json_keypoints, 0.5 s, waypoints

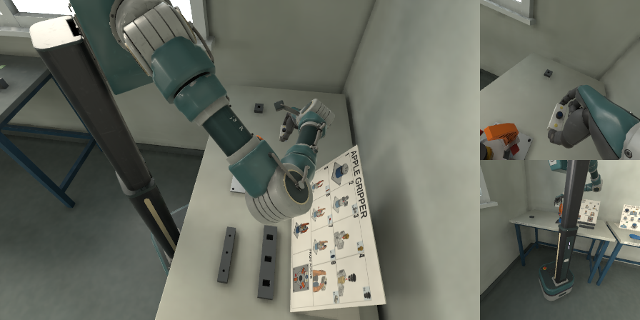R 414 -150 978, -22 20 -95, 67 75 0, 34, tips 15 13 124, 15 80 125, 7 45 63, -10 43 56, -22 42 51. Base. Camera -54 -620 1653, 32 52 -79, 85 -53 -1
{"arm": {"points": [441.1, -174.0, 1092.5, 396.3, -170.1, 978.0, 432.3, -129.7, 978.1], "thumb": [14.7, 13.3, 124.0], "index": [15.2, 79.7, 125.2], "middle": [6.7, 45.2, 62.8], "ring": [-10.1, 43.2, 55.7], "little": [-21.9, 41.8, 51.1]}, "base": [0.0, 0.0, 0.000]}

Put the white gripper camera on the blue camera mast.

{"arm": {"points": [441.2, -171.7, 1093.2, 401.6, -162.2, 978.7, 427.3, -133.3, 978.7], "thumb": [16.0, 22.6, 123.3], "index": [15.9, 70.9, 124.4], "middle": [6.7, 44.4, 62.5], "ring": [-10.2, 43.5, 55.5], "little": [-21.1, 41.0, 51.0]}, "base": [-43.7, -49.8, 0.003]}
